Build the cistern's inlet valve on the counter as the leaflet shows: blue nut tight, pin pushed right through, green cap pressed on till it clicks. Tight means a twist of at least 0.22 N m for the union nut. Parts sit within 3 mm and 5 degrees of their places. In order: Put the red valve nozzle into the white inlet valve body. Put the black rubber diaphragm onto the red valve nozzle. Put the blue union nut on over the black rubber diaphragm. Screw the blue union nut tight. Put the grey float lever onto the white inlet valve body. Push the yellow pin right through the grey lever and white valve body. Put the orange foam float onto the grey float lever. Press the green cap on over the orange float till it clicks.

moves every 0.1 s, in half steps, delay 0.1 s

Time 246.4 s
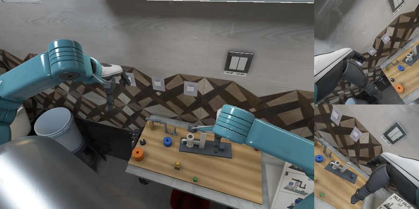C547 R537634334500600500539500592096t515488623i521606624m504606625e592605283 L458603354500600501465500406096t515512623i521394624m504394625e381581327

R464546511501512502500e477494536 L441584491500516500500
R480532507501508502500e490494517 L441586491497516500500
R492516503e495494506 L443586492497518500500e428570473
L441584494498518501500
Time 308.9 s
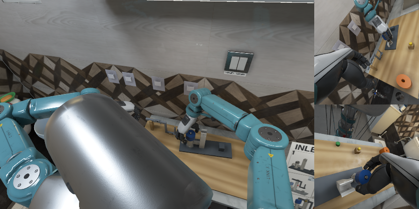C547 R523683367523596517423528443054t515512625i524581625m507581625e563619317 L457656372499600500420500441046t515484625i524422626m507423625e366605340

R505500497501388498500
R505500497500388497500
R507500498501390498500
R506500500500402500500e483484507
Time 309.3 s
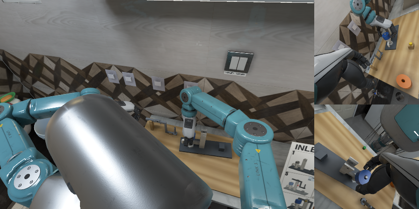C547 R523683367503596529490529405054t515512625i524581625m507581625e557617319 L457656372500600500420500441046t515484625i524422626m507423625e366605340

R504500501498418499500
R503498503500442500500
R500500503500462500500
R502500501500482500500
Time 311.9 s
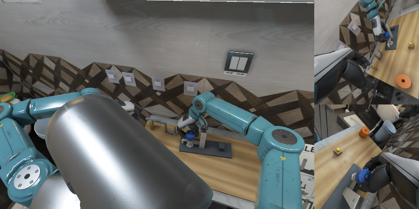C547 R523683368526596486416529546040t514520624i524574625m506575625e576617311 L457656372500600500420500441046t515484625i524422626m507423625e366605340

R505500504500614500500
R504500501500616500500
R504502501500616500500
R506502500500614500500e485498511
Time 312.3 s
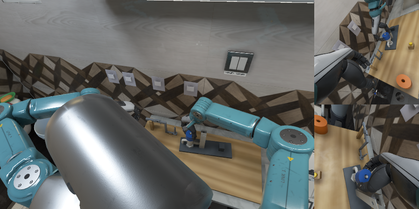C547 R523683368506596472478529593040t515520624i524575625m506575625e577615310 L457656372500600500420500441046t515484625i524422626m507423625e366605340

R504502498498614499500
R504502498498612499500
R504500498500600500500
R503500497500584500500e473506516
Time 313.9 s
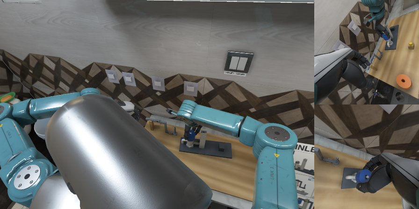C547 R523684369483596477559529576045t516517625i524577625m506577625e572617313 L457656372500600500420500441046t515484625i524422626m507423625e366605340

R496500502500394503500i500504500m500504500
R494500500499390502500t500497500
R494500500500388500500e518494489
R494500500500388500500
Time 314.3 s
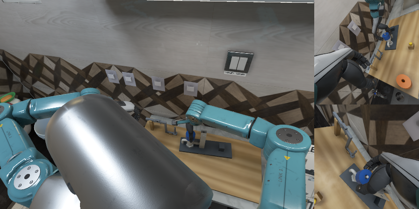C547 R523684368505595471486530594053t515512625i524581625m506581625e576615311 L457656372500600500420500441046t515484625i524422626m507423625e366605340

R496500499500388500500
R495500496500388500500
R495500496500388500500
R497500495500388500500
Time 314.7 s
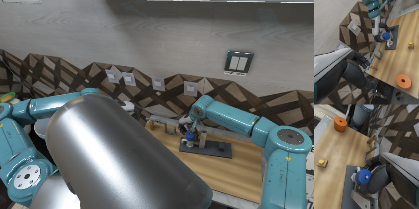C547 R523684368523595481427530562053t515512625i524581625m506581625e576616310 L457656372500600500420500441046t515484625i524422626m507423625e366605340

R498500493500388500500e470508516
R500500494500388500500
R500500494500386500500
R501502493500386500500
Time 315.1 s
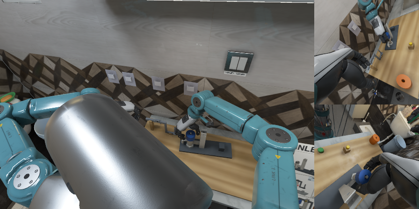C547 R523684368528596507407529479053t515512625i524581625m506581625e568619315 L457656372499600500420500441046t515484625i524422626m507423625e366605340

R504500495500388500500e455492524
R505500497500388500500
R505500497501388498500
R505500497501388498500
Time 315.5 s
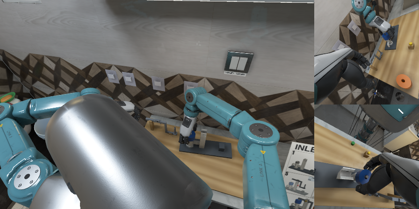C547 R523684367514596526453529417053t515512625i524581625m506581625e559618318 L457656372499600500420500441046t515484625i524422626m507423625e366605340

R506500500501390498500
R506500500498402499500e481484507
R504500501498420499500
R503498503500442500500
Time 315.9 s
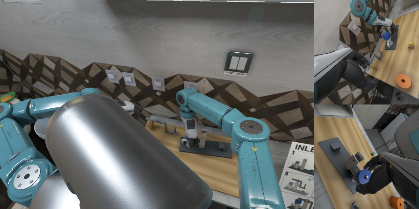C547 R523684368494596528519529406053t515512625i524581625m506581625e555616320 L457656372500600500420500441046t515484625i524422626m507423625e366605340

R502500501500462500500
R500500500500480500500
hold
hold
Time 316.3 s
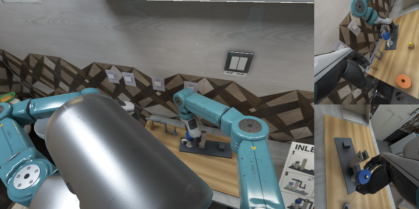C547 R523684368489596527536529412053t515512625i524581625m506581625e555615320 L457656372500600500420500441046t515484625i524422626m507423625e366605340

hold
R500500500500502500500t500507500i500494500m501494500
R500500500500504500500t500511500i500489500m501489500
R500500500500506500500t500505500i500498500m500498500
R500500500500514500500t500508498i500498499m500498499
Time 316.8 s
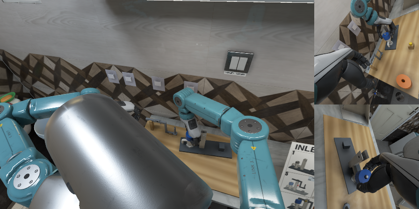C547 R523684368489596527534529411042t515518625i524575626m507575626e555615320 L457656372500600500420500441046t515484625i524422626m507423625e366605340

R497500500500538500500t501513497i499496499m499497498
R497500500500566500500
R496500499500590500500t502513498i499493499m500494499e510506495
R496500499501606498500
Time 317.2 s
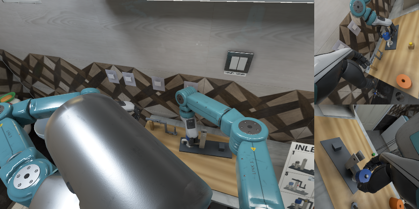C547 R523684368499596529501529404040t515520624i523575625m506575625e555617320 L457656372500600500420500441046t515484625i524422626m507423625e366605340

R496500502501612498500
R496500502502614501500e539510486
R497500503502614501500
R499500504502614501500e550500480
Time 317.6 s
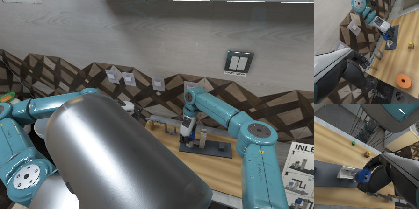C547 R523684368523596518424529442040t514519624i523575625m506574625e562619317 L457656372500600500420500441046t515484625i524422626m507423625e366605340

R499500504500614500500
R499500504500614500500
R500500506501614498500
R502500504501614498500e540486479
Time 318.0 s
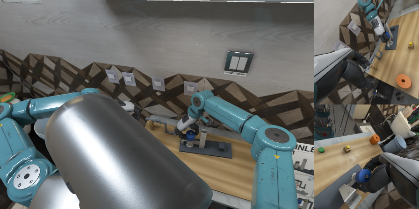C547 R523684368529595494406530518040t514520624i523575625m507575625e572619313 L457656372500600500420500441046t515484625i524422626m507423625e366605340

R503500503503614500500
R505500504502614501500e526476488
R506500502500614500500
R504500501498614499500
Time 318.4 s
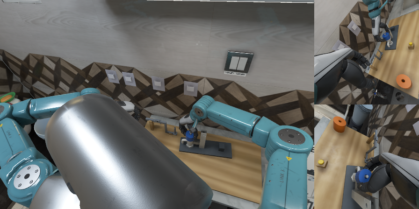C547 R523684368515596475451529582040t515520624i524575625m507575625e577614310 L457656372500600500420500441046t515484625i524422626m507423625e366605340

R504500501500614500500
R506500500500614500500
R504500498500614500500e475504516
R504500498498612499500
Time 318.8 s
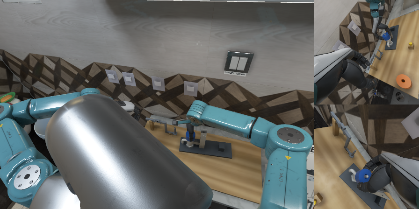C547 R523684368491596472528529591040t515520624i524575625m507575625e575615311 L457656372499600500420500441046t515484625i524422626m507423625e366605340

R504500498498600499500
R503500497498584499500
R501500498500560500500e478504513
R500500500500538500500
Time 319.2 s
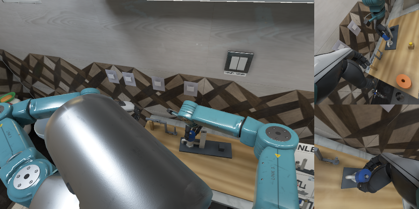C547 R523684368477596483576529558040t515520624i523575625m507574625e570617314 L457656372499600500420500441046t515484625i524422626m507423625e366605340

R500500500500520500500t503513498
hold
hold
R500500500497498500500t502510499i500495500m500496499
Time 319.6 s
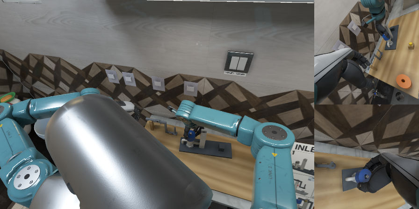C547 R523684368475596485581529551040t515520624i523575625m507574625e569617315 L457656372500600500420500441046t515484625i524422626m507423625e366605340

R499500502t501503500i500498500m500499500
R500500503499490502500t500499500i500501500m500501500
R500502503500476500500t500499500m500502500
R500502503500452500500t500499500i500502500m500502500
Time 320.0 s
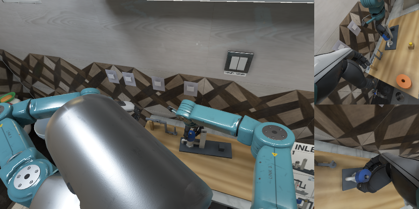C547 R523684368477596482576529558043t515517625i524576625m507576625e569617314 L457656372500600500420500441046t515484625i524422626m507423625e366605340

R497500503499428502500t499498500i500503500m500503500
R497498503499406502500t499495500i500505500m500505500e529486485
R495500503502394501500t500494499i500503500m500504500
R493500502502390501500t500497500i500502500
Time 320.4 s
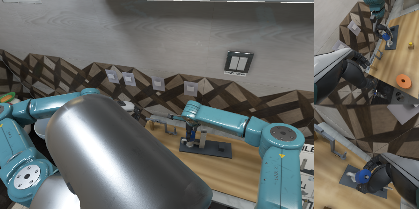C547 R523684369492596472526529592052t515513625i524580625m507580625e574615312 L457656372500600500420500441046t515484625i524422626m507423625e366605340

R494500500500388500500e516494490
R494500498500388500500
R495500496500388500500
R495500496500388500500
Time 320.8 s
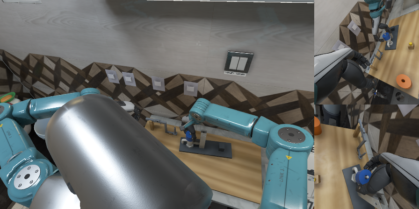C547 R523684368516596475450530581053t515512625i524580625m507581625e577615310 L457656372500600500420500441046t515484625i524422626m507423625e366605340

R495500496500388500500
R497500495500386500500
R498500496500386500500e469508518
R500502494500388500500
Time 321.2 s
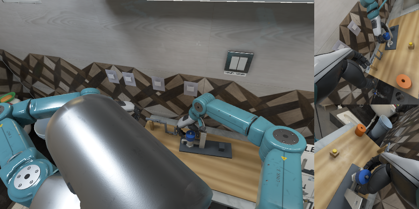C547 R523684368529596495406529518053t515512625i524580625m507581625e572618313 L457656372499600500420500441046t515484625i524422626m507423625e366605340

R500500494500388500500
R501500493500386500500
R502500494500388500500e453496523
R504500495501388498500
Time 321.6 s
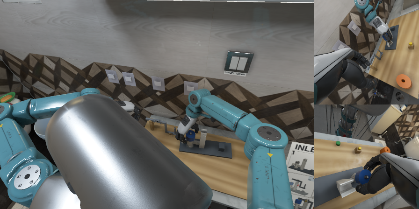C547 R523684368524596515418529451053t515513625i524580625m507581625e566619316 L457656372499600500420500441046t515484625i524422626m507423625e366605340

R505500497501388498500
R507500498501388498500
R506500500500390500500e472486510
R504500501498402499500
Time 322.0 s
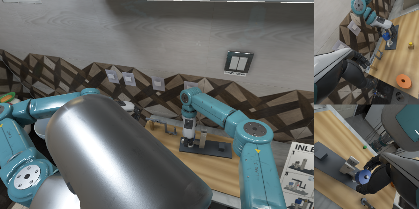C547 R523684367502596529490529405053t515513625i524580625m507581625e556617319 L457656372499600500420500441046t515484625i524422626m507423625e366605340

R504498501501420498500
R503500500501442498500
R504500501500462500500
R499500502500480500500
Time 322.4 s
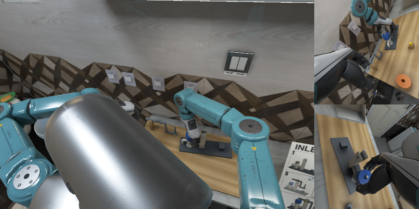C547 R524684368490596527533529410053t515513625i524580625m507581625e555616320 L457656372500600500420500441046t515484625i524422626m507423625e366605340

R499500502
hold
hold
R500500500500502500500t500506500i500494500m500495500
R500500500500504500500t500511500i500489500m500489500
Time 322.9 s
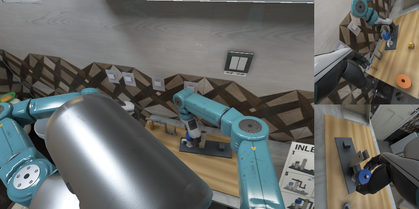C547 R523684368489596527536530411051t515513625i524579625m507580625e555616320 L457656372500600500420500441046t515484625i524422626m507423625e366605340

R500500500500506500500t501506499i500497500m500497500
R500500500500514500500t500500499i500501500m500499500
R497500500500538500500t501508498i499496499m500497499
R496500499500566500500t501517497i499490499m500491498e503502500
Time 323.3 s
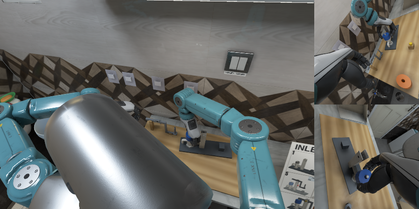C547 R523684368493596529523529407042t515518624i524576625m507576625e555616320 L457656372500600500420500441046t515484625i524422626m507423625e366605340

R496500499500590500500t502524495i499487498m499488497
R494500500500606500500
R495500503502614501500t503524494i499487497m499488496
R495500503502616501500e537506485
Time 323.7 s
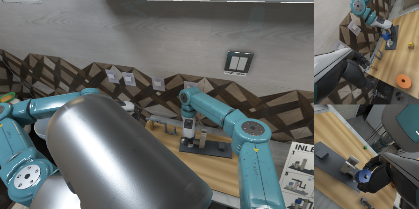C547 R523684368514596526454529416039t514520624i524574625m506574625e558619319 L457656372500600500420500441046t515484625i524422626m507423625e366605340

R496500505500616500500
R498500506500614500500
R499500504500614500500e551496478
R500500506501616498500
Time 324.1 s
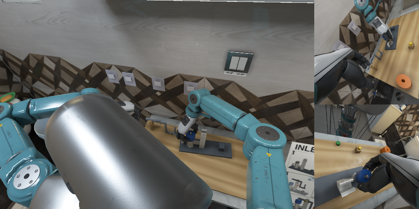C547 R523684368528596506407529479038t514520624i525573625m506573625e567619315 L457656372500600500420500441046t515484625i524422626m507423625e366605340

R500500506501616498500
R502500504501614498500
R505500504500614500500e529478485
R505500504500612500500
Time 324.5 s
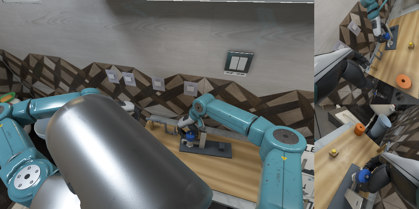C547 R523684368523596483423529556038t514520624i525573625m506573625e576616311 L457656372500600500420500441046t515484625i524422626m507423625e366605340

R504500501498612499500
R504500501498614499500
R504500501498612499500
R506500500498606499500e485496511
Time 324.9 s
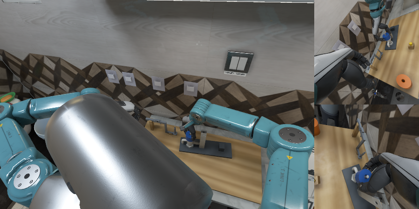C547 R523685369503596471488529595038t514520624i525573625m506573625e577614310 L457656372500600500420500441046t515484625i524422626m507423625e366605340

R504500498498594499500
R504500498498582499500
R501500498498566499500
R501500498497552500500
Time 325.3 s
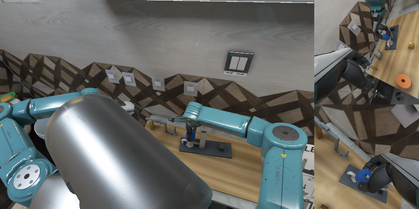C547 R523685368487596475545528585038t514520624i525573625m506573625e573615312 L457656372500600500420500441046t515484625i524422626m507423625e366605340

R501500498499542502500e488498508
R501500498499536502500t504524494i497488497m501489497
R500500500497534500500
R500500500497534500500
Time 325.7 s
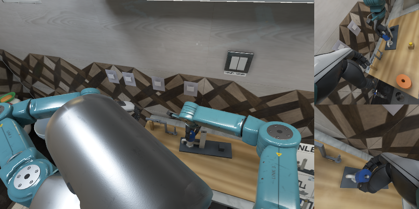C547 R523685368480596480567529568038t515520624i524573625m506573625e571615314 L457656372500600500420500441046t515484625i524422626m507423625e366605340

R500500500499534502500
R500500500499532502500
R500500500499520502500
hold
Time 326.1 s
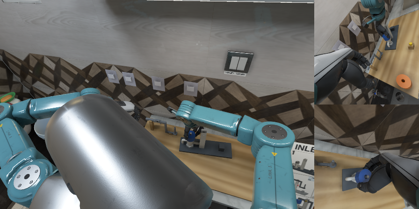C547 R524685368476596484580529552039t515520624i524573625m506574625e568616315 L457656372500600500420500441046t515484625i524422626m507423625e366605340

hold
Rt503519496i499490498m500491498
R499500502497498500500t501507499i499496499m500497499
R499500502499492502500t500499500i500501500m500501500
R500500503500480503500t500499500i500501500
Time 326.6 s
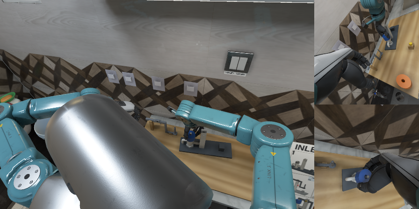C547 R523685368477596483579529554040t515519624i524574625m506574625e568616315 L457656372500600500420500441046t515484625i524422626m507423625e366605340

R500500503500456503500t500498500i500502500m500502500
R497500503500434500500t500498500i500502500m500502500e523486489
R496500502500416500500t500495500i500505500m500505500
R496500502499408502500t500495500m500505500
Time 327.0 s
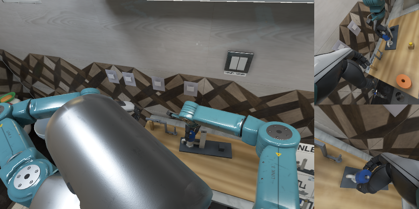C547 R523685369486596475547529583047t515515624i524577625m506577625e572614313 L457656372500600500420500441046t515484625i524422626m507423625e366605340

R497500500499414502500i500504500
R497500500500428500500t500499500e516492490
R497500497500448500500
R498498499500466500500
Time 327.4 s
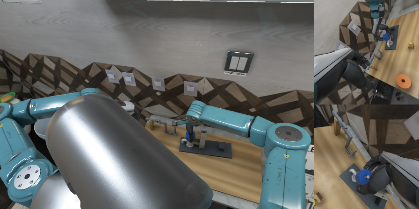C547 R523685368501596470499530596054t515512624i524581625m506581625e576613311 L457656372500600500420500441046t515484625i524422626m507423625e366605340

R500500500500482500500
hold
R500500500
hold
Rt500504500i500497500m500498500
R500500500500502500500t500509500i500492500m500492500
